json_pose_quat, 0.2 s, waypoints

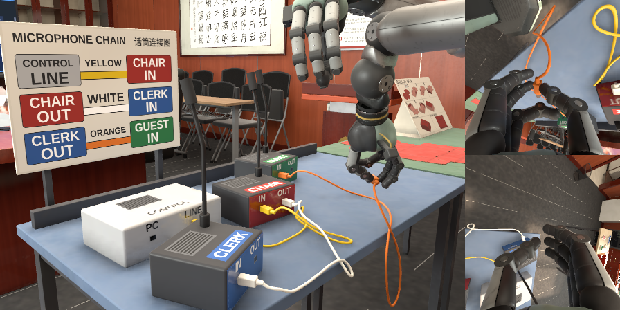R 690 39 1120, 27 57 -78, 59 54 60, 4, tips 0 -12 145, 23 10 147, 0 10 147, -23 10 147. L 445 -170 891, -27 -31 -91, 94 -28 -19, 7, tips 0 3 141, 23 -23 147, 0 -21 148, -23 19 112. Base. Camera 977 561 1135, -28 -93 -22, -96 29 0
{"right": {"position": [0.690, 0.039, 1.120], "rotation": [0.022, 0.345, 0.878, 0.331], "gripper": 0.004, "thumb": [0.000, -0.012, 0.145], "index": [0.023, 0.010, 0.147], "middle": [0.000, 0.010, 0.147], "ring": [-0.023, 0.010, 0.147]}, "left": {"position": [0.445, -0.170, 0.891], "rotation": [0.038, 0.774, 0.598, -0.207], "gripper": 0.007, "thumb": [0.000, 0.003, 0.141], "index": [0.023, -0.023, 0.147], "middle": [0.000, -0.021, 0.148], "ring": [-0.023, 0.019, 0.112]}, "base": [0.000, 0.000, 0.000]}

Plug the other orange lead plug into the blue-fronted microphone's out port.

{"right": {"position": [0.690, 0.040, 1.120], "rotation": [0.027, 0.344, 0.879, 0.328], "gripper": 0.005, "thumb": [0.000, -0.013, 0.145]}, "left": {"position": [0.457, -0.163, 0.899], "rotation": [0.080, 0.783, 0.588, -0.186], "gripper": 0.000, "thumb": [0.000, -0.004, 0.137], "index": [0.023, -0.024, 0.147], "middle": [0.000, -0.009, 0.145]}, "base": [0.000, 0.001, 0.001]}
